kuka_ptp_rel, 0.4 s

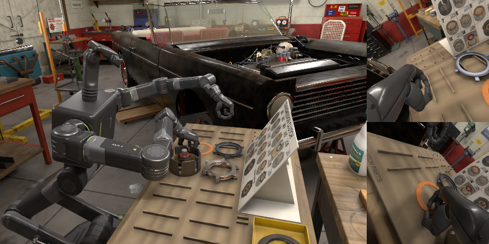R joints 93 10 -83 108 -136 88 -105, 482 94 9, 4 1 -100, 94 34 4, 3, tips 18 33 107, 18 58 108, 7 44 65, -10 42 57, -22 41 53. L joints 103 54 -78 82 88 -63 23, 649 279 94, -4 -24 -97, -99 16 0, 0, tips 17 -41 106, 20 -50 107, 7 -44 68, -10 -42 60, -22 -41 54. Torso joints 148. Base. Camera 589 -1014 642, -11 91 -40, 99 11 -3

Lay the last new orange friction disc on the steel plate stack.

R: PTP_REL {A1 0.01, A2 -1.20, A3 -0.43, A4 2.97, A5 -0.30, A6 2.75, A7 3.15}
R: GRIP(0.0)
